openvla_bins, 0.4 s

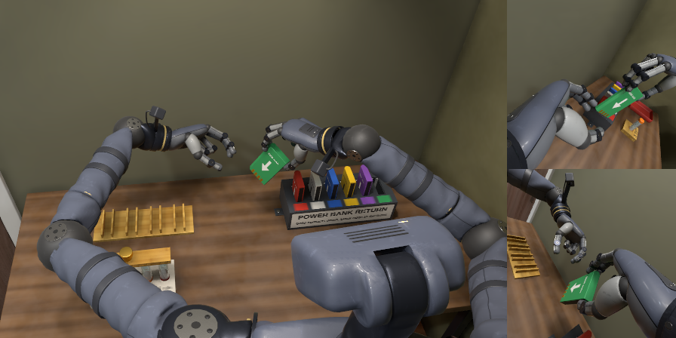R 55 -32 1138, -39 45 80, -68 -73 8, 49, tips 15 13 124, 24 77 125, 6 78 125, -10 41 57, -21 41 52. L -70 -25 1177, 75 65 8, -48 63 -61, 39, tips 15 -20 124, 24 -74 125, 6 -73 125, -10 -41 62, -22 -40 56. Camera 1039, 4 -70 -72

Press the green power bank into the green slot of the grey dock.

150 125 133 120 142 134 90 129 141 125 128 122 127 128 122 127 127 129 128 128 128 128 122 123 126 130 124 131 103 128 128 128 128 128 128 128 128 128 128 128 129 128 128 129
